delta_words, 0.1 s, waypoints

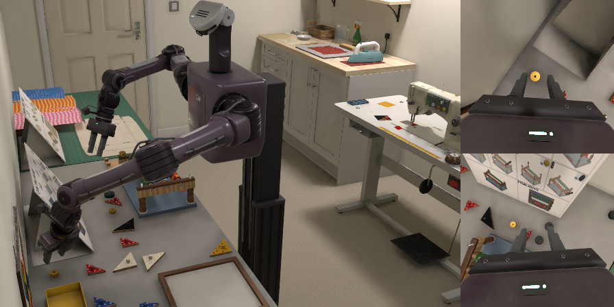R -506 784 1758, -26 91 -34, -80 0 60, 42. L -526 920 1276, -36 89 27, 60 0 80, 42. Base. Camera 997, 1 41 91, 100 -1 0

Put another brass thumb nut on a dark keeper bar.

R right 0 L left 5 down 51 tipaway 0 B500501500
